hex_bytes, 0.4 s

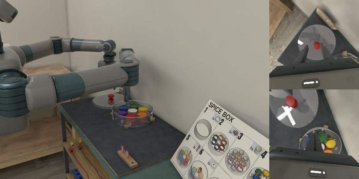R -34 562 1322, 0 100 0, 99 0 -10, 4. L -146 547 1479, 0 100 0, 99 0 -14, 54. Base. Camera 646, 1 35 94, 100 -2 0

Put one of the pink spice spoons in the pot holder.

7E3814803800800800FFE7EF8117F7800800800946800800800
